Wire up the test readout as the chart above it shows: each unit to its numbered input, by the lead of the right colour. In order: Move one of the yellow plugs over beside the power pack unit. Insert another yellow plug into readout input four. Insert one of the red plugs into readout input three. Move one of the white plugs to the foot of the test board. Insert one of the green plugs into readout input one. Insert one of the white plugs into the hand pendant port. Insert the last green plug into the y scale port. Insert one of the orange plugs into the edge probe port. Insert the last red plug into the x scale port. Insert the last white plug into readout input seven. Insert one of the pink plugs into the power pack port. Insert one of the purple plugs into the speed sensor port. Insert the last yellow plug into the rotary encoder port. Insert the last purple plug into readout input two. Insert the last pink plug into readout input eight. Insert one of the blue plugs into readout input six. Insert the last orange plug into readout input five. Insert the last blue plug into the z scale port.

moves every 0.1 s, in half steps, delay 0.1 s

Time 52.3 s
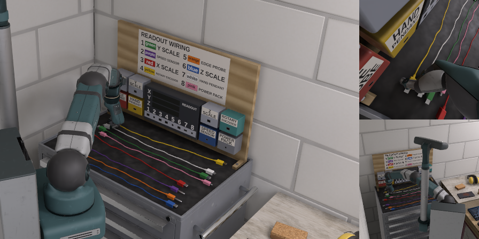C529 R450782740458578546556562445000t556537619i520543617m506540564e446694646

hold
R500500500
hold
hold
Rt496503500
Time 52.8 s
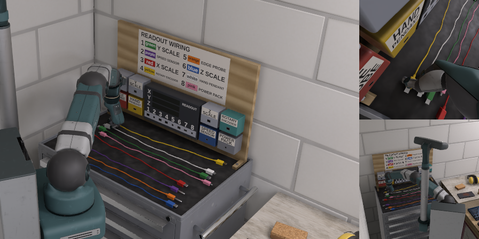C529 R450782740458578546556562445000t554540619i520543617m505540564e446695646

Rt501506498
hold
Rt500504498
Rt500502499
Rt501501499
hold
Rt501500500
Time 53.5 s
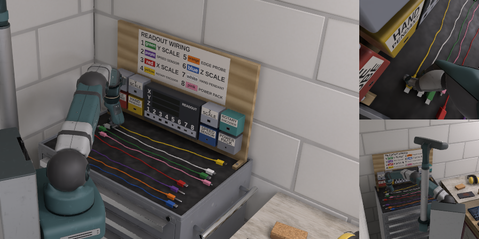C529 R450782740458578546556562445000t555546617i520543617m505540564e446695646

hold
Rt501500500
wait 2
R502500500500496500500
R502502500498492500500
hold
R502500500
hold
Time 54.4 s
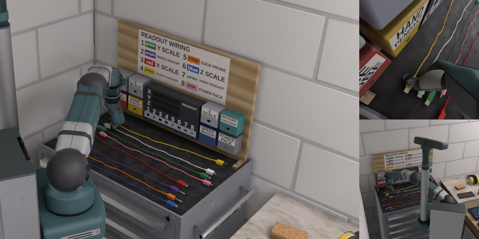C529 R450783740457579544558561446000t556546616i520543617m505540564e446696646

hold
Rt492501502
hold
hold
Rt500497500i500501501
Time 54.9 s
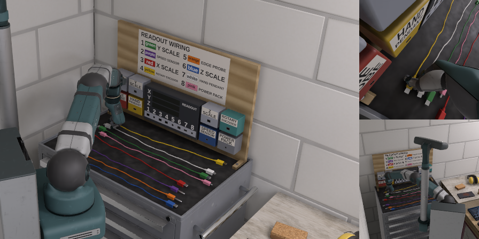C529 R450782740457579544558561446000t551546618i520543617m505540564e447696646

Rt501492501
Rt501489502i499501501
Rt501490501
Rt501501499
Rt497510498i500500499
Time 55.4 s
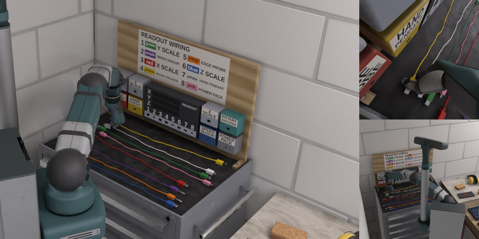C529 R450783740457579544558561446000t553536619i520544618m505540564e446696646

Rt495511499i501500499m501501500
Ri501499499
Rt496509498i501499499
Rt498511496
Ri500497499m499500500
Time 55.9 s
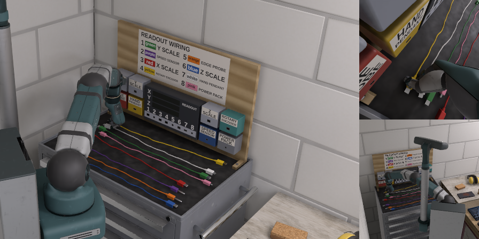C529 R450782740457579544558562446000t551546617i521544618m506541564e446696646

Rt499509497i499496499
Rt499506498i499496499
Rt499502499i499496499
hold
R500500498
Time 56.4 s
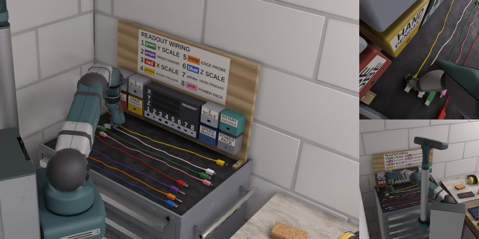C529 R450782740457579544558562446000t552549615i520540617m505541564e447696646

R500496500
R500494500t499500501i501504501
R500492500t500500499i501508501
R500492500t500497500
Rt501493501i501507501
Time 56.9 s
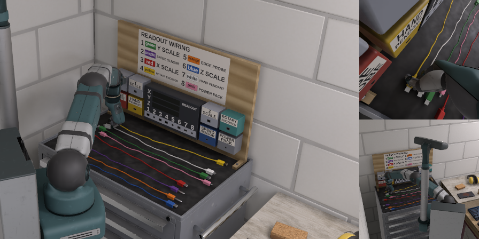C529 R450781740457579544558562446000t552548614i521546618m505541564e446695646

Rt501493501i500503501
Rt500500499i499498500
Rt498504500i499495500
Rt498504501i500495499
Rt501502501
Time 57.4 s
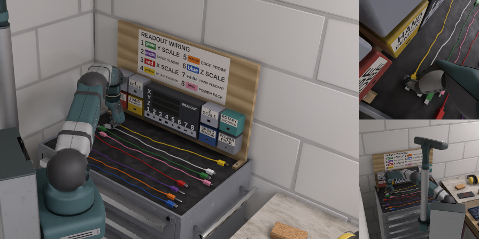C529 R450781740457579544558562446000t552546615i520546619m505541564e446695646

Rt501501501
Rt501500501
hold
Rt501499500
Rt501499500
hold
hold
hold
Rt501500500
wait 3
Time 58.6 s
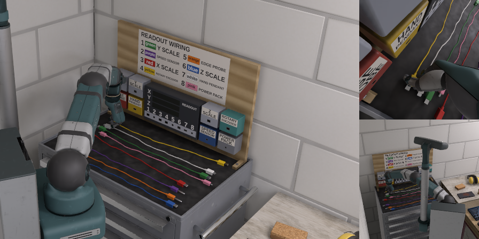C529 R450781740457579544558561446000t555546617i521544618m505541564e446695646

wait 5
R502502498
R504502499500498500500
R504502499
R504504497
R504504497500498500500
hold
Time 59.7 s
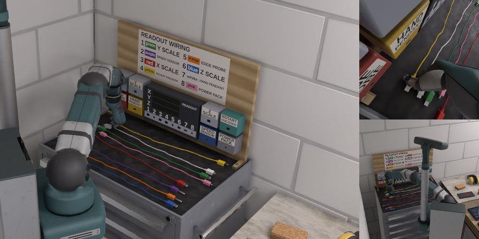C529 R451782740457579543558561447000t555546617i521544618m505541564e447695646

R502502498
hold
hold
hold
Rt488499503
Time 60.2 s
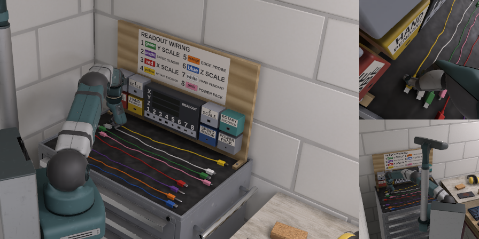C529 R451782740456579543559561447000t554546617i521544618m505541564e447695646

hold
Rt490499502
Rt495498501i499499500
Rt501496500
Rt501495500i499498500
